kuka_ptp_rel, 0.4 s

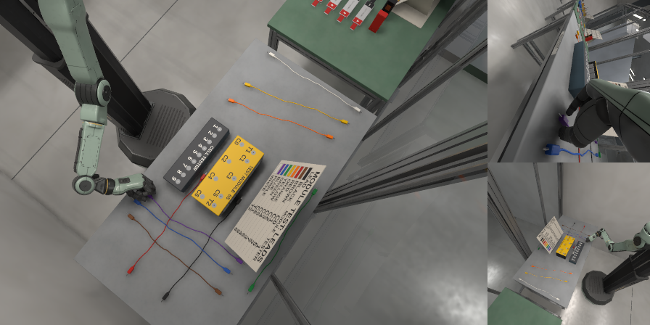R joints 80 21 59 52 -91 -149, 342 -466 20, 50 -30 -82, 60 80 7, 15, tips 19 32 149, 20 81 150, 8 52 84, -14 49 74. Torso joints 803. Base. Camera 772 -481 1289, -6 21 -98, 95 30 0

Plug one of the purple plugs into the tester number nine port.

PTP_REL {A1 0.00, A2 -0.19, A3 1.00, A4 0.01, A5 -0.50, A6 0.63}
GRIP(16.0)
SET_middle({middle_x 0.1, middle_y -0.2, middle_z 2.3})
SET_ring({ring_x 0.0, ring_y -0.6, ring_z 2.1})
